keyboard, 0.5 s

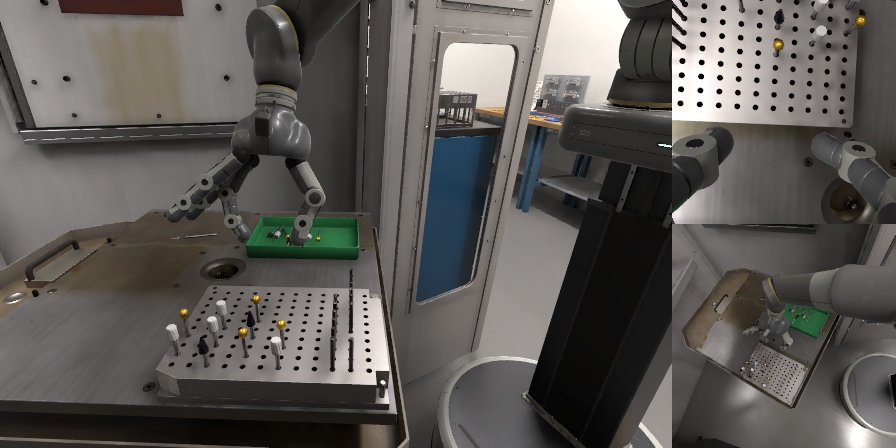R -106 224 478, -9 93 -35, -100 -9 3, 59, tips 0 -51 176, 30 124 157, 0 32 178, -30 125 157. Base. Camera 359, 0 41 91, 100 0 0

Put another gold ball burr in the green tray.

> f11 s42 k5 x30 thumb 0 16 0 middle 0 -4 0
